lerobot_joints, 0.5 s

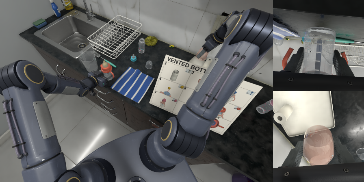R joints 39 29 -17 69 10 62 -72, 421 -612 172, 24 6 -97, -25 97 0, 60. L joints -10 67 -5 92 -56 -42 11, 603 -66 50, 54 -76 -37, 82 58 0, 56. Torso joints 577. Base. Head -23 59. Camera 36 -28 715, 47 -20 -86, -39 -92 0
{"right_j1.pos": 38.7, "right_j2.pos": 28.6, "right_j3.pos": -17.1, "right_j4.pos": 69.4, "right_j5.pos": 10.3, "right_j6.pos": 61.6, "right_j7.pos": -72.3, "right_grip.pos": 55, "left_j1.pos": -10.1, "left_j2.pos": 67.2, "left_j3.pos": -5.3, "left_j4.pos": 91.8, "left_j5.pos": -56.1, "left_j6.pos": -41.7, "left_j7.pos": 11.2, "left_grip.pos": 51, "t1.pos": 577.1, "forward.pos": 0.0, "left.pos": 0.0, "turn_left.pos": 0.0, "pan.pos": -22.8, "tilt.pos": 59.0}

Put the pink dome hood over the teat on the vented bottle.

{"right_j1.pos": 23.4, "right_j2.pos": 24.8, "right_j3.pos": -16.3, "right_j4.pos": 69.1, "right_j5.pos": 2.8, "right_j6.pos": 66.6, "right_j7.pos": -58.3, "right_grip.pos": 53, "left_j1.pos": -10.1, "left_j2.pos": 67.1, "left_j3.pos": -5.3, "left_j4.pos": 91.9, "left_j5.pos": -56.1, "left_j6.pos": -41.7, "left_j7.pos": 11.1, "left_grip.pos": 42, "t1.pos": 577.1, "forward.pos": 0.1, "left.pos": 0.1, "turn_left.pos": 0.0, "pan.pos": -22.7, "tilt.pos": 58.9}
